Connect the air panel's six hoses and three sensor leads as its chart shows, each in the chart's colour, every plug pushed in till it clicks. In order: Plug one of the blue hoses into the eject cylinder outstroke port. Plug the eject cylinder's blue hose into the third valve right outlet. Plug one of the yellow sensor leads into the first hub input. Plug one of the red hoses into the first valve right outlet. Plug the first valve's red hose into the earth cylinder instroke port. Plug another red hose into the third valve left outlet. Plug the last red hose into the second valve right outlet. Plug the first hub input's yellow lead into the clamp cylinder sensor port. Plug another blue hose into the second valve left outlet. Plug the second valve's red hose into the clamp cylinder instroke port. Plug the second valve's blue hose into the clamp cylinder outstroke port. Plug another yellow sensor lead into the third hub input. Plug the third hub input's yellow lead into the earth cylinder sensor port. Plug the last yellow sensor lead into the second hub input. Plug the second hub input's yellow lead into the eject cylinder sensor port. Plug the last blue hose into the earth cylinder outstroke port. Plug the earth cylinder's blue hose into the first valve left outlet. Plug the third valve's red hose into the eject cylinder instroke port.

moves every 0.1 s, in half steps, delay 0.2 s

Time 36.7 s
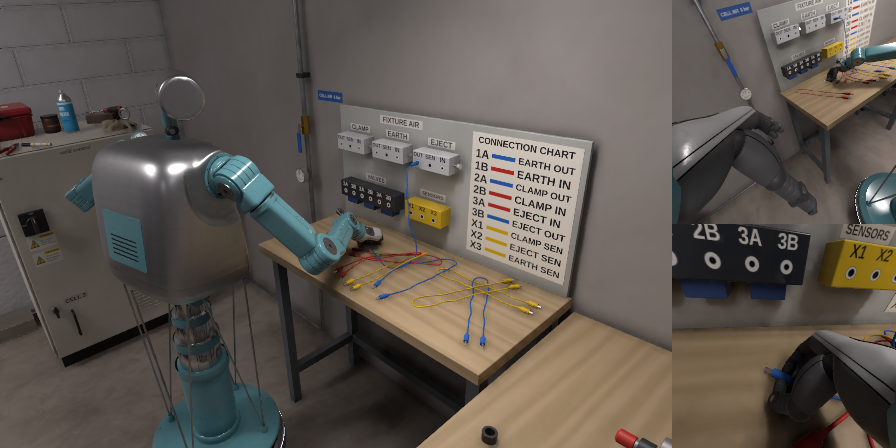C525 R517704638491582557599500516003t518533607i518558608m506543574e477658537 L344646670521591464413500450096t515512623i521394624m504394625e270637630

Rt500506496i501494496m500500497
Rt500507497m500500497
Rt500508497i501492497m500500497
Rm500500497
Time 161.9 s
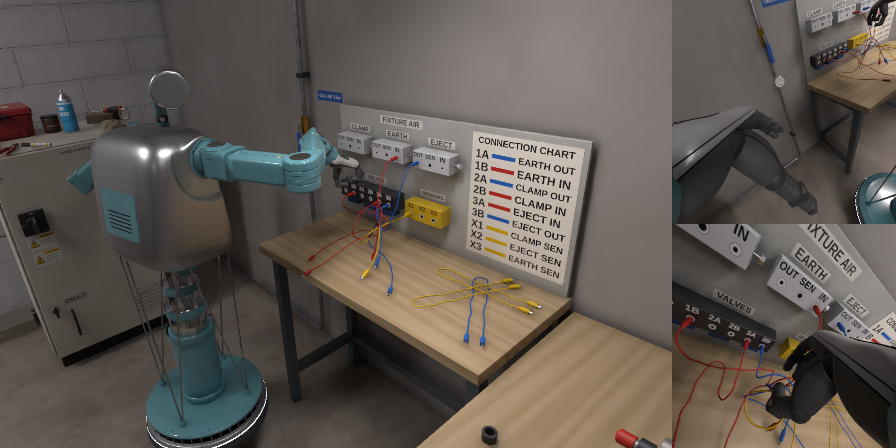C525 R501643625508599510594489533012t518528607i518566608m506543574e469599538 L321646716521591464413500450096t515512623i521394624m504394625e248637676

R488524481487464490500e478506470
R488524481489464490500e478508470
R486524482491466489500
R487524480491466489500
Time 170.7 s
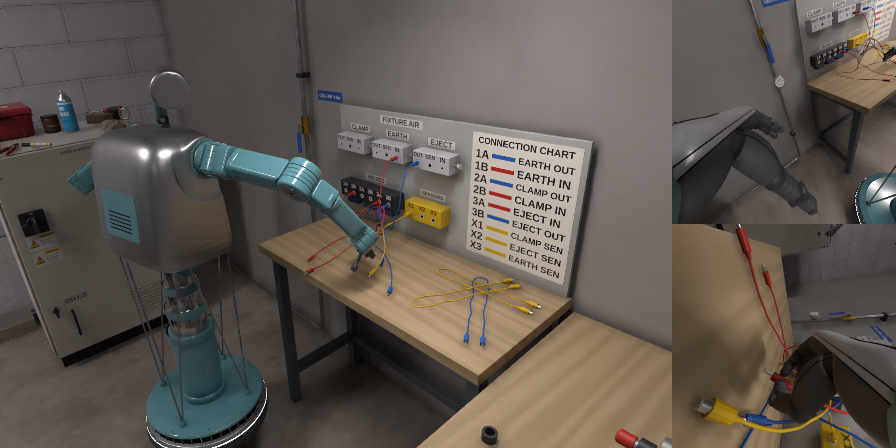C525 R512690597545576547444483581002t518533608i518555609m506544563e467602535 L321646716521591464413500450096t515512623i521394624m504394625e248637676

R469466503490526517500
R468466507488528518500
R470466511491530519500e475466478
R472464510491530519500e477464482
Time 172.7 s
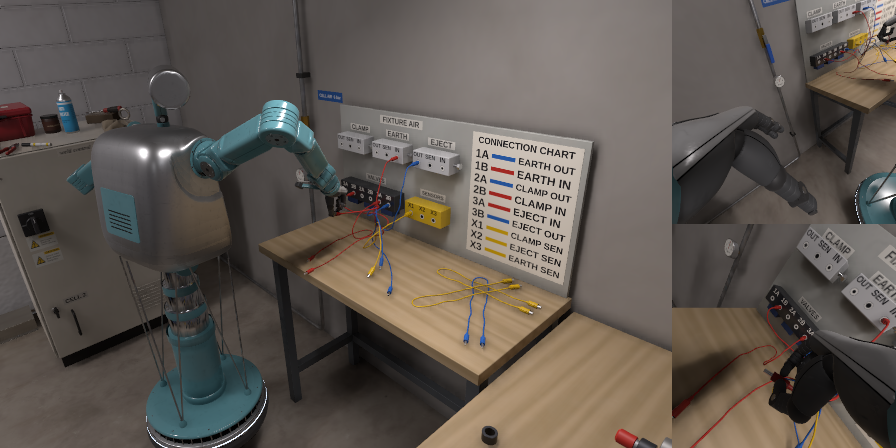C525 R490660615496599512554492584002t518533608i519555609m506544563e460566538 L321646716521591464413500450096t515512623i521394624m504394625e248637676

R499482538512530519500
R499484538512530519500
R502484539514530518500
R505486537515530515500
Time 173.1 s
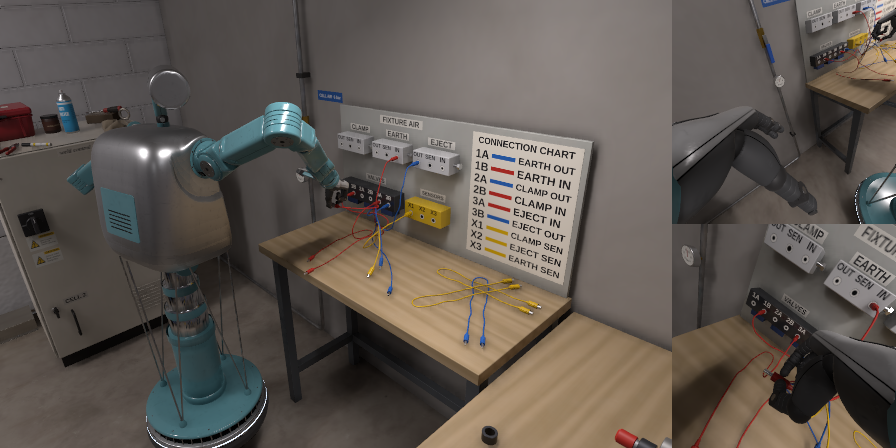C525 R489656623486597522572495569002t518533608i519555609m506544563e462569539 L321646716521591464413500450096t515512623i521394624m504394625e248637676

R508492538515530515500
R512496536517530514500
R514500537518530512500
R516502537517530510500
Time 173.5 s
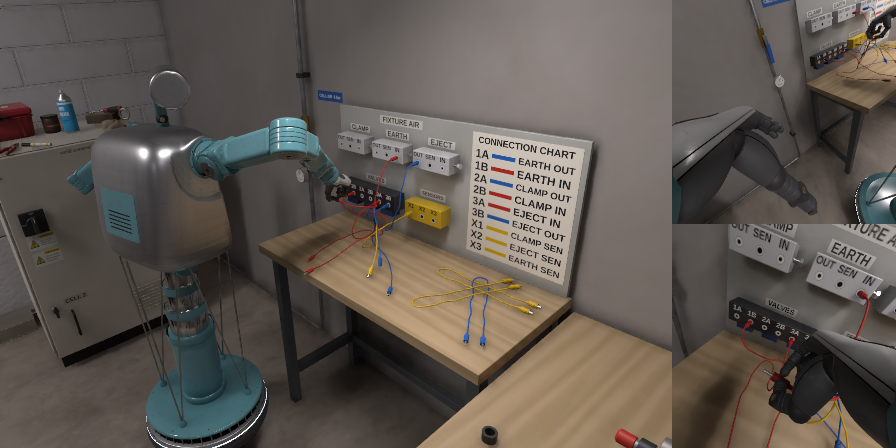C525 R490654631482591536586497551002t518533608i519555609m506544563e465579537 L321646716521591464413500450096t515512623i521394624m504394625e248637676

R519504538519532509500
R519504538521532508500
R519504538521530508500
R516504537521530508500
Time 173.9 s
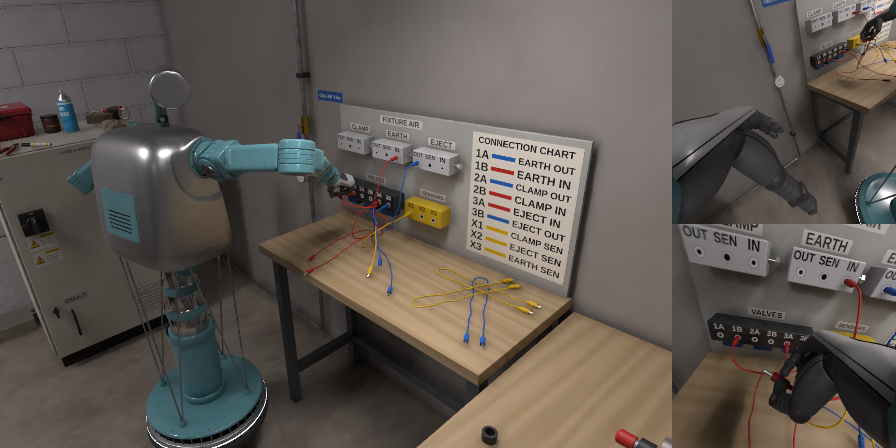C525 R494655640485584552595498530002t518533608i519555609m506544563e469592539 L321646716521591464413500450096t515512623i521394624m504394625e248637676

R516504537523532507500
R516506537522532506500
R517506538521530504500
R515506539522530501500
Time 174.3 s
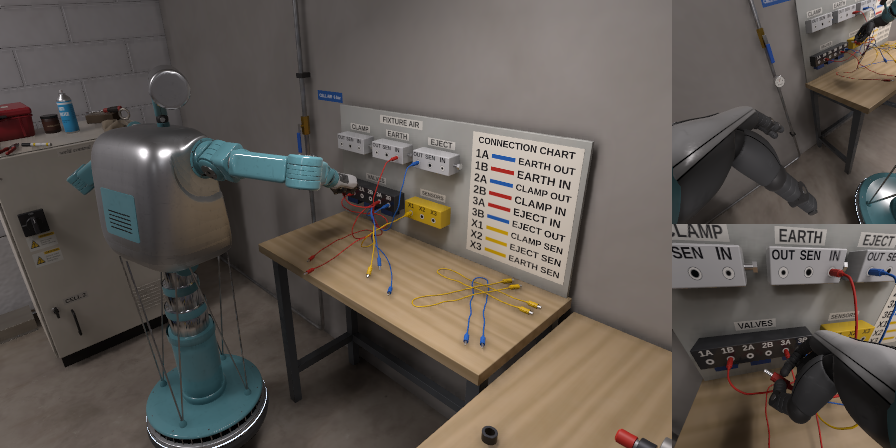C525 R498655648494574567600501508002t518533608i519555609m506544563e472603543 L321646716521591464413500450096t515512623i521394624m504394625e248637676

R515506539522530501500
R514506537522530499500
R514506537522532499500
R513508534517532499500
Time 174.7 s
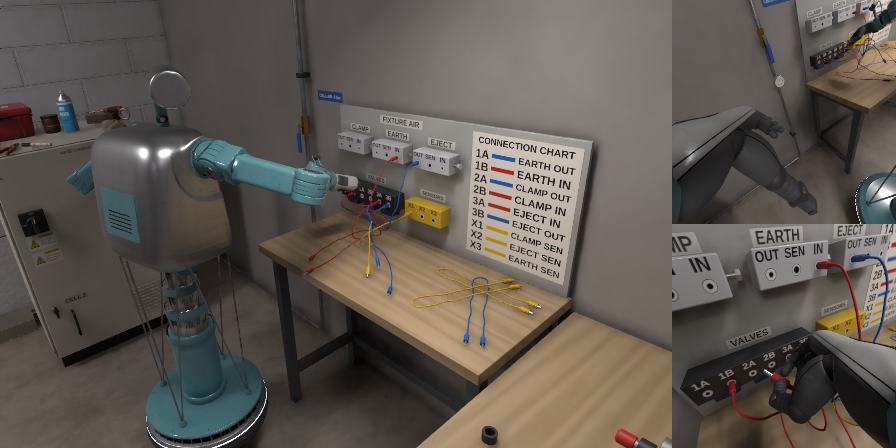C525 R502656656509562578599502486002t518533608i519555609m506544563e474616551 L321646716521591464413500450096t515512623i521394624m504394625e248637676

R515512529512530501500
R513514520503530503500
R510518513497530503500
R510524507489530505500
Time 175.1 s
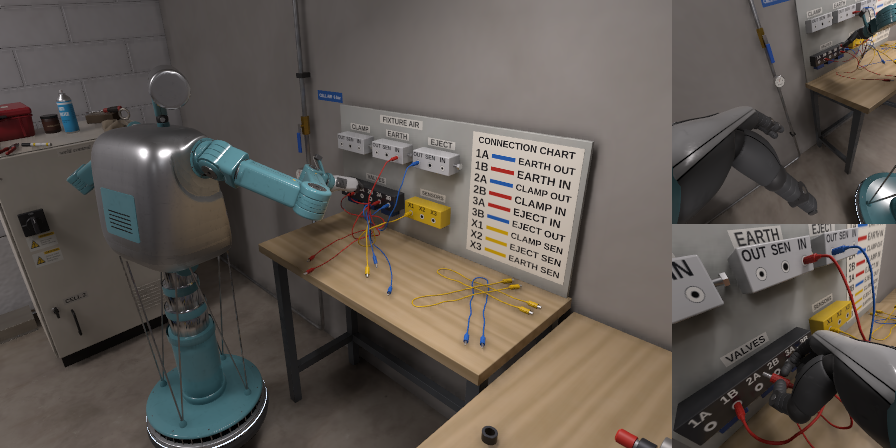C525 R506658662526556579594505465002t518533608i519555609m506544563e473630562 L321646716521591464413500450096t515512623i521394624m504394625e248637676

R512526501482530510500
R510528498479530511500
R509528496476528510500
R508528494476528510500
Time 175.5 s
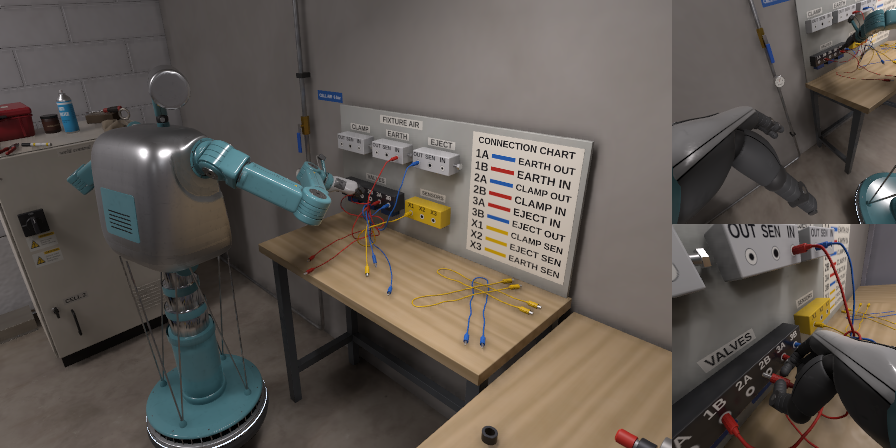C525 R508663662538565565583506445002t518533608i519555609m506544563e472637573 L321646716521591464413500450096t515512623i521394624m504394625e248637676

R511528495478528510500
R509526496480524509500
R507522497484520507500
R505514498488516507500
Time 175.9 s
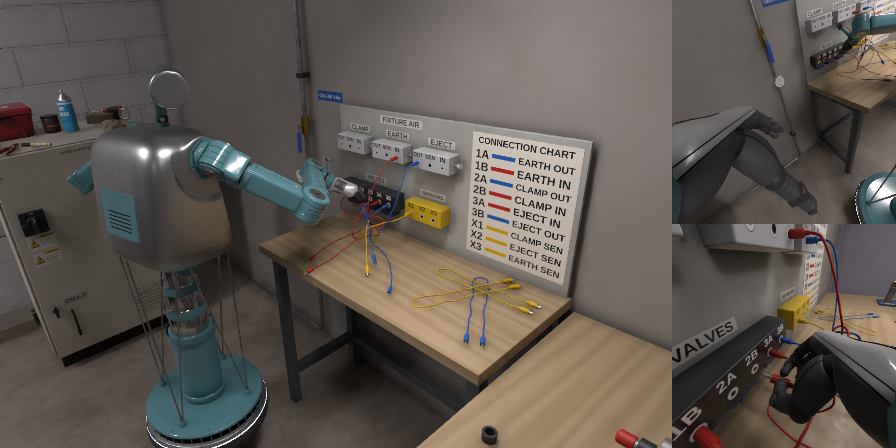C525 R511670661544577546571501430002t518533608i519555609m506544563e470640585 L321646716521591464413500450096t515512623i521394624m504394625e248637676

R504510498491512504500
R504506498
R502504499498502501500
hold
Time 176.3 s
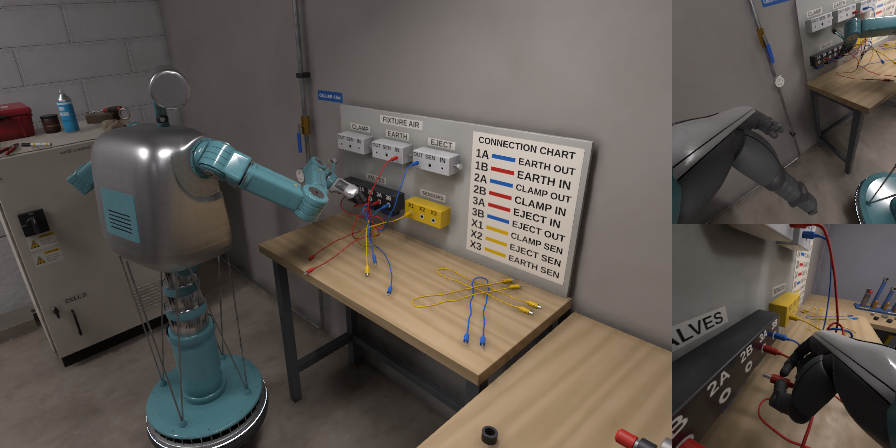C525 R511672660545582536565498424002t517533608i519555609m506544563e469641590 L321646716521591464413500450096t515512623i521394624m504394625e248637676

hold
hold
hold
R506498504498502501500
R513496510497504503500
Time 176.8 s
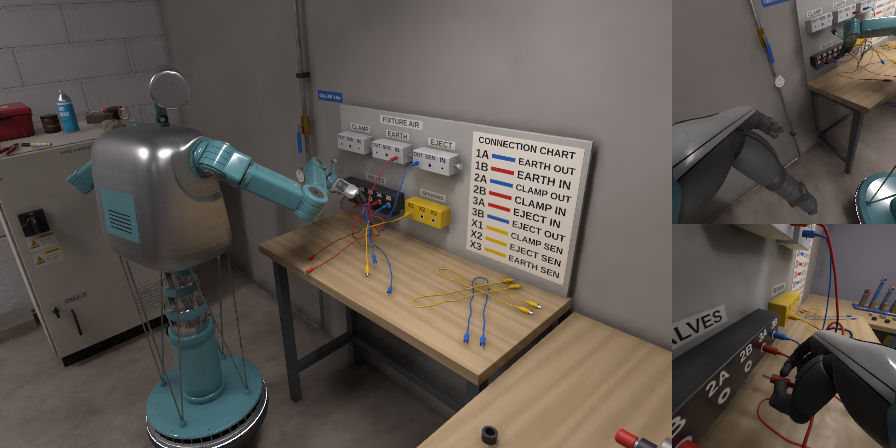C525 R512672660544582536565499424002t517533608i519555609m506544563e469641590 L321646716521591464413500450096t515512623i521394624m504394625e248637676

R517492514497504503500
R517492514497504503500
R514494511e504488520
R510498509498502501500
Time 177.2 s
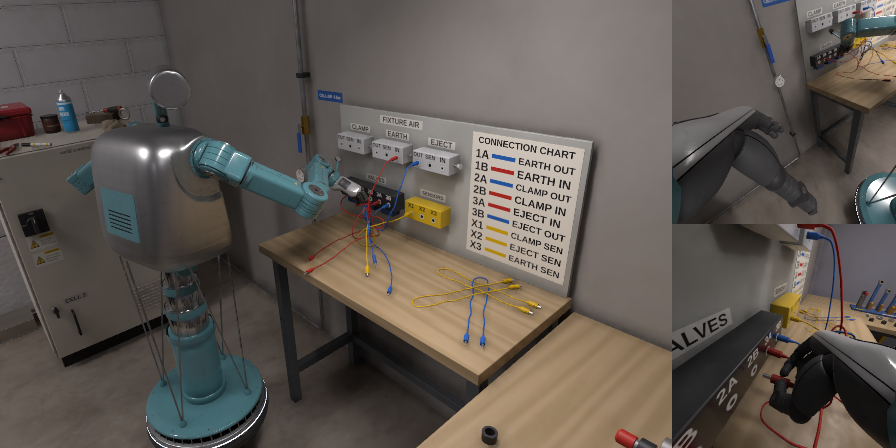C525 R515671662544584533563499422002t517533608i519555609m506544563e469640595 L321646716521591464413500450096t515512623i521394624m504394625e248637676

R510500507
R510500507
R508500508
R505500507
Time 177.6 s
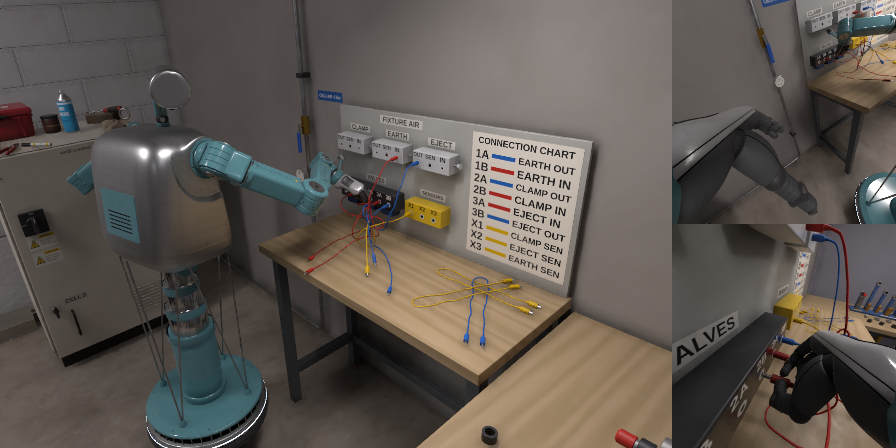C525 R517671664543584532562498421002t517533608i519555609m506544563e469638597 L321646716521591464413500450096t515512623i521394624m504394625e248637676

hold
hold
hold
Rt503518489i504482487
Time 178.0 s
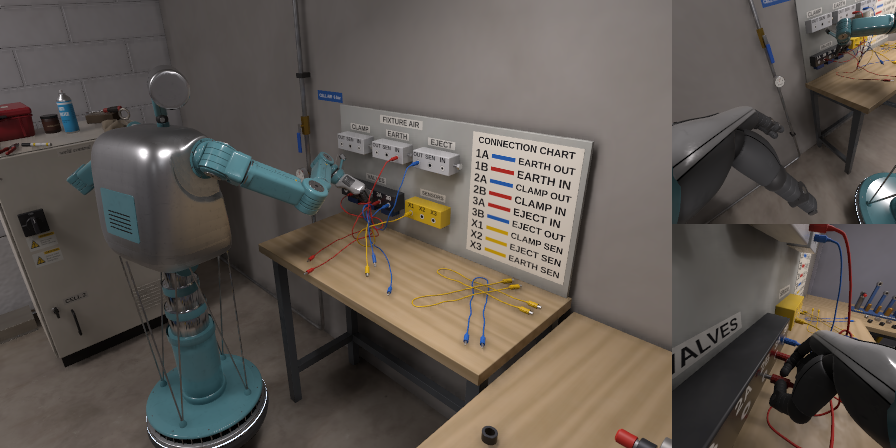C525 R517671664543584532562498421002t517533607i519556609m506544563e469638598 L321646716521591464413500450096t515512623i521394624m504394625e248637676

R502500504t504526482i506476480m500500501
hold
Rt504527481i506475479m500501500
R503498507t505527481
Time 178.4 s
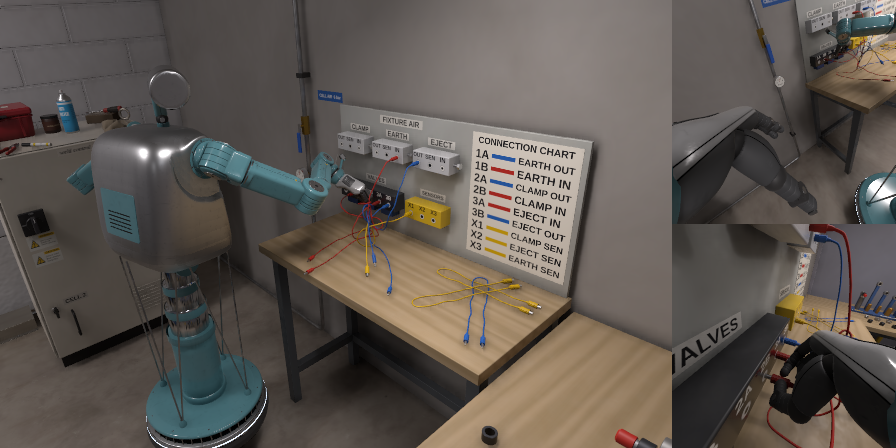C525 R517671664544584532562498421002t517533608i519555609m506544564e469638598 L321646716521591464413500450096t515512623i521394624m504394625e248637676

R507498510
R509498511
R511500510t505528478i506477481
R512498512
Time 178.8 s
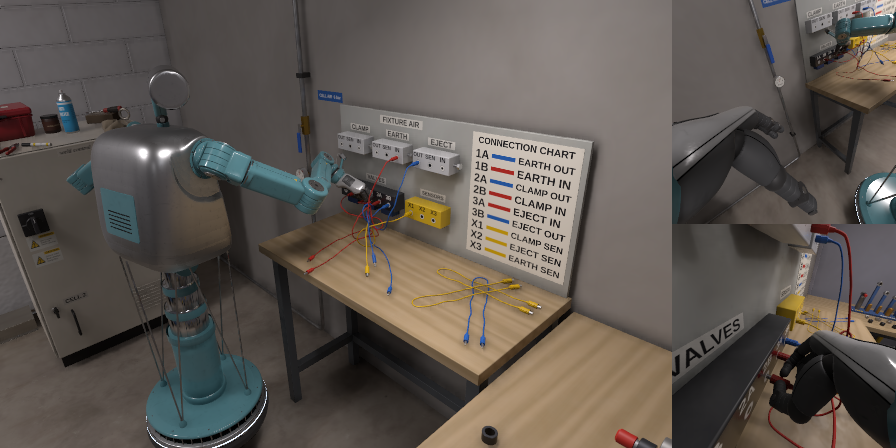C525 R518671665543584532562498421002t517532609i519554608m506545563e469638599 L321646716521591464413500450096t515512623i521394624m504394625e248637676

R515498515
R517500519
R517500519t506528478i505477483
R505500507t504521486i504482487
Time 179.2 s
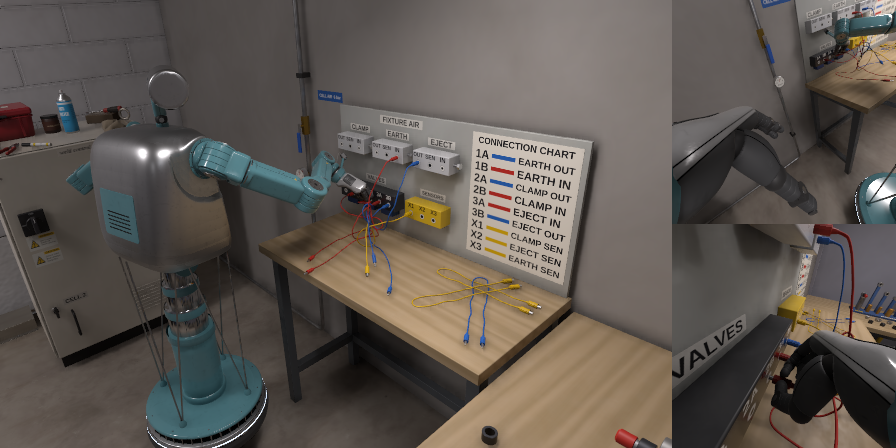C525 R520670667544584533562498422000t517541604i520548604m506545563e469637601 L321646716521591464413500450096t515512623i521394624m504394625e248637676

R502498499t504520487i504483488m500500499
Rt504521486i504482487
Rt504522485
hold
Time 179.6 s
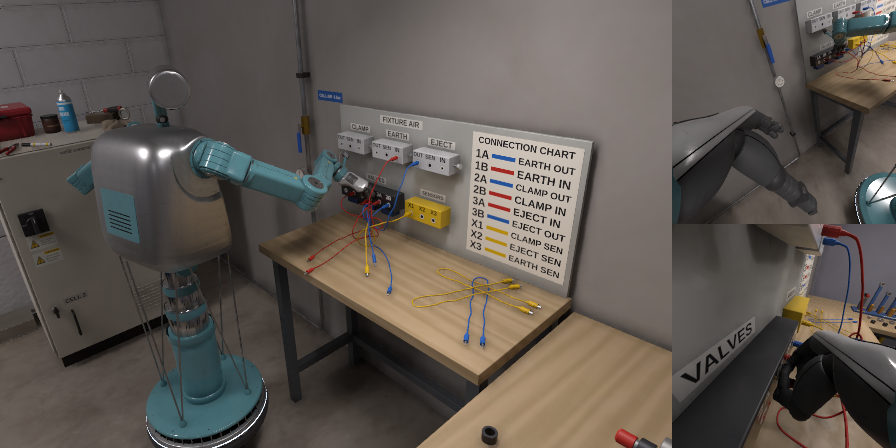C525 R521670668544584532562498421000t517541605i520548605m506545562e469637602 L321646716521591464413500450096t515512623i521394624m504394625e248637676

Rt505520487i504484488m500500501
R500500500t505518488i504485489
Rt505517488i504486489m500499502
Ri504487489
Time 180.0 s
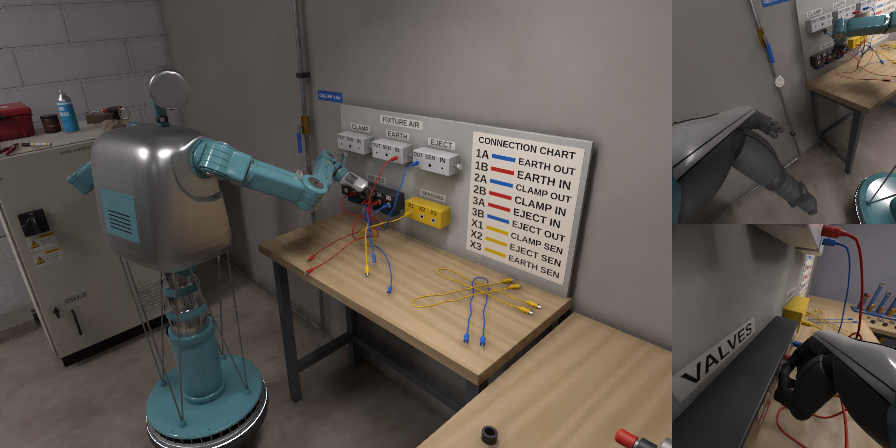C525 R520670668544584532562498421000t516541605i520548606m506545563e469637602 L321646716521591464413500450096t515512623i521394624m504394625e248637676

Rt505518486i504486487
Rt505519484i505485485
Ri505485486m500501499
Rt504515487i504488489
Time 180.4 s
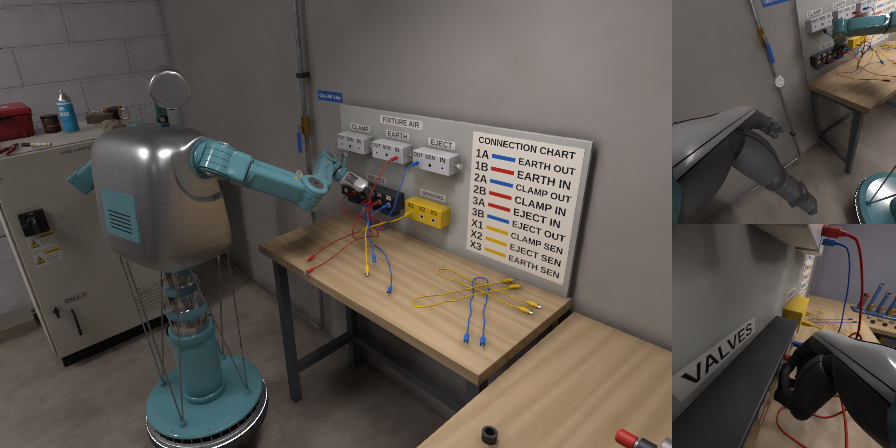C525 R520670668544584532562498421000t516541604i520549605m507544564e469637602 L321646716521591464413500450096t515512623i521394624m504394625e248637676

R498500496t502503496i502501497m500499503
R497500493500498500500t501489501i499516502m500499505
R496500491t501483502i499521504m500500506
R496500491500498500500t500483503m500500506
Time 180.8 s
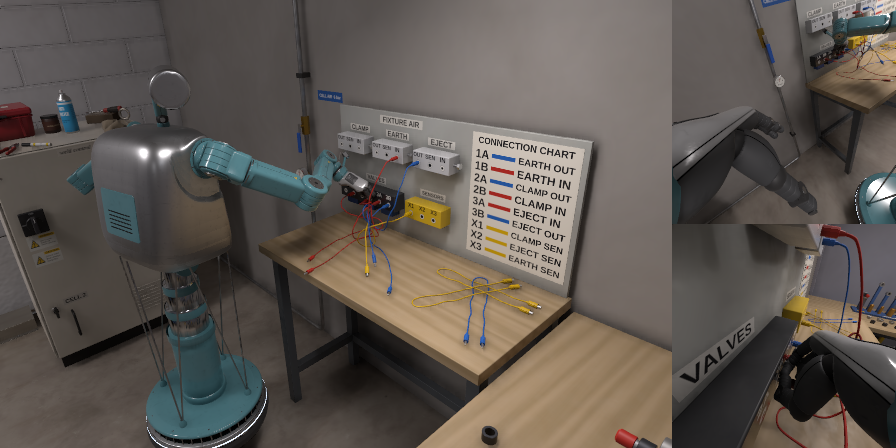C525 R520670667543584532562498422000t517540603i521553604m507544566e469637601 L321646716521591464413500450096t515512623i521394624m504394625e248637676

R496500491500498500500t500491502i499508502m500500506
R496500491500498500500t500499500i499501500
R496500491500498500500i499498500
R495502493500498500500t500502499
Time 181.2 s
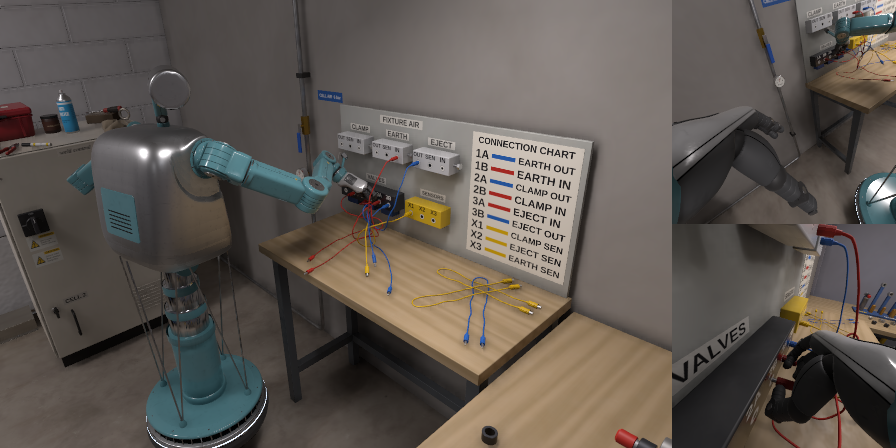C525 R519670665543584533563498423017t517525606i519570608m507544573e470638598 L321646716521591464413500450096t515512623i521394624m504394625e248637676

R498504495t500502500i499498500
R498508496i499498500
R499510498
R500512500t500501501
